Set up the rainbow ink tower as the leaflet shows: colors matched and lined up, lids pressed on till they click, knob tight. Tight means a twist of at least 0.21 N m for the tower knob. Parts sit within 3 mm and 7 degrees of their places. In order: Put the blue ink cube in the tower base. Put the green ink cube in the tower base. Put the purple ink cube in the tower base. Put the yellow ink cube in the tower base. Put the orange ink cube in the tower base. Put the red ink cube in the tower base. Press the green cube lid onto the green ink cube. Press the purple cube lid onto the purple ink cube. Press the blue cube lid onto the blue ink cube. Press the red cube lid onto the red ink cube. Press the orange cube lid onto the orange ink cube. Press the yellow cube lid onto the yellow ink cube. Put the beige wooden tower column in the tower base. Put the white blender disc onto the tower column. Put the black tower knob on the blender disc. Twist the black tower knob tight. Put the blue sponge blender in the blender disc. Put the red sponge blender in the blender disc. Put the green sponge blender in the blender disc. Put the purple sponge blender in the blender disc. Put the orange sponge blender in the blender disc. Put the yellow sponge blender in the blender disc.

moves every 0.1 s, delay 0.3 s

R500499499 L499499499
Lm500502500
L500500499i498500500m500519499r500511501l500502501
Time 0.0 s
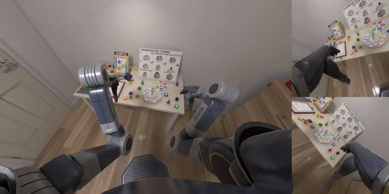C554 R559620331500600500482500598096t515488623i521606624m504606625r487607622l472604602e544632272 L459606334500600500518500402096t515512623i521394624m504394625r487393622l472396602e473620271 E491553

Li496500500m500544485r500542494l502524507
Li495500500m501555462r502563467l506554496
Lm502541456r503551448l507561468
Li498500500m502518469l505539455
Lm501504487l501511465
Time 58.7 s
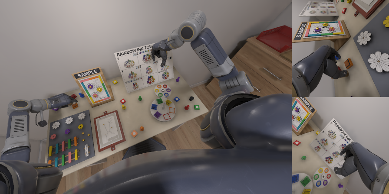C561 R516594357500600500434500575031t515515624i515579625m506544574r490540566l478539560e595584311 L370656319481592534417503445031t515485625i515422625m506457574r490459565l479461559e393608223 E485560

hold
hold
hold
L501499500
L502499500
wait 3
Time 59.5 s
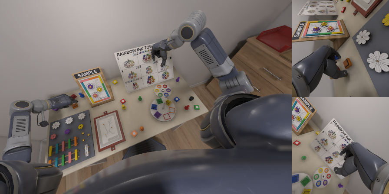C561 R516594357500600500434500575031t515515624i515579625m506544574r490540566l478539560e595584311 L370657319481592534417503445031t515485625i515422625m506457574r490459565l479461559e394609223 E485560

L502508500t500494500i500505500
L503516501
L502515500i500505500
L500509499t500495500i500505500
L501504499t500495500i500505500
L501501499i500505500
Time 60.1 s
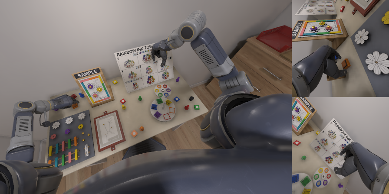C561 R516594357500600500434500575031t515515624i515579625m506544574r490540566l478539560e595584311 L371661319481592534417503445025t515481625i515425625m506457574r490459565l479461559e395610224 E485560

Lt500495500i500505500
Lt500499500i500501500
L501500499500501500500t501494499i501505499m500500499
Lt501490498i501509498m500500497r500500497l500500498
Lt501488497i501512497
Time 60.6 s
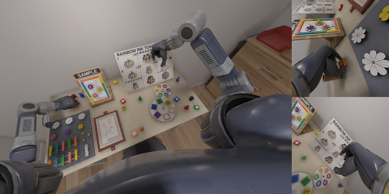C561 R516594357500600500434500575031t515515624i515579625m506544574r490540566l478539560e595584311 L371663319480592534417503445017t515476625i515431626m506457574r490459565l479461559e395611225 E485560

L501498500t501492498i500507498m500500497r500500497l501500497
L501491499t501495499i500504499m500500497r500500497
L503481499m500500497l501499498
L511471497m500500497r500499497l500499498e496495491
L521466495i501505499m500499498e497496487
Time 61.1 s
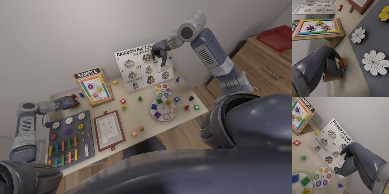C561 R516594357500600500434500575031t515515624i515579625m506544574r490540566l478539560e595584311 L372663319481592534416503446016t515475624i515431625m506457570r490459562l479461557e395611225 E485560

L533467492500501500500e502501485
L543472490499502500500t500494499i501506499l500500499e507504486
L549478490499505500500t501495499e508505489
L552484491499507500500t501494499i501507499m500500499e507506493
L553489490498508500500t501492498i501508498m500500498r500499499l500499499e507506496
